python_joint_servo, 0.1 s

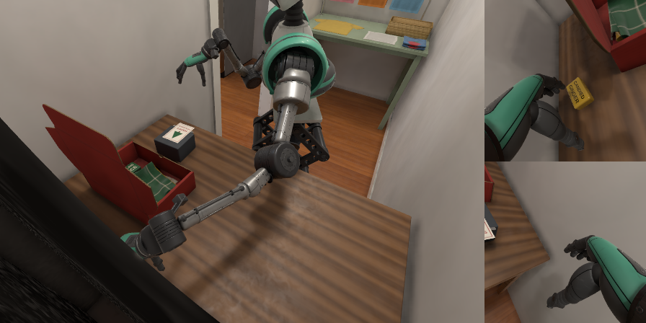R joints 29 13 -34 134 2 -106 31, 436 -55 184, 14 1 -99, 98 13 14, 90, tips 15 -6 125, 21 99 126, 3 99 125, -12 100 121, -28 100 105. L joints 14 58 29 56 71 -71 -57, 419 703 76, 5 9 -100, -99 15 -3, 96, tips 15 10 124, 21 -104 124, 3 -105 126, -12 -105 122, -28 -103 103. Torso joints 260. Base. Camera 166 945 694, 2 -71 -70, -100 -6 4
right.servo_j([0.505, 0.225, -0.585, 2.337, 0.037, -1.841, 0.533])
right.gripper.move(0.090)
right.move_thumb(0.015, -0.006, 0.125)
right.move_index(0.021, 0.099, 0.126)
right.move_middle(0.003, 0.099, 0.125)
right.move_ring(-0.012, 0.100, 0.121)
right.move_little(-0.028, 0.100, 0.105)
left.servo_j([0.246, 1.011, 0.505, 0.983, 1.242, -1.243, -0.996])
left.gripper.move(0.096)
left.move_thumb(0.015, 0.010, 0.124)
left.move_index(0.021, -0.104, 0.124)
left.move_middle(0.003, -0.105, 0.126)
left.move_ring(-0.012, -0.105, 0.122)
left.move_little(-0.028, -0.103, 0.103)
torso.move(0.260)
base.move(0.000, 0.000, 0.000)

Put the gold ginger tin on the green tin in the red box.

right.gripper.move(0.089)
right.move_thumb(0.015, -0.006, 0.124)
right.move_index(0.021, 0.098, 0.126)
right.move_little(-0.028, 0.101, 0.104)
left.servo_j([0.330, 1.000, 0.420, 0.962, 1.219, -1.219, -0.973])
left.move_middle(0.004, -0.105, 0.126)
